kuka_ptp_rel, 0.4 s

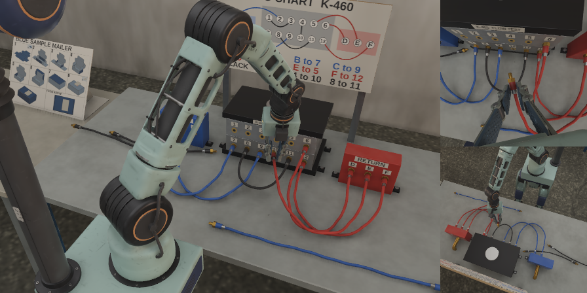R joints 30 29 10 107 11 34 -51, 535 -146 1010, 24 10 -97, 36 -93 -1, 18. Torso joints 436. Base. Camera -427 -351 1782, 74 29 -61, 37 -93 0

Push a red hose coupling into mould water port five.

PTP_REL {A1 -9.46, A2 6.62, A3 -9.00, A4 -8.90, A5 -0.87, A6 -0.83, A7 20.73}
GRIP(0.0)
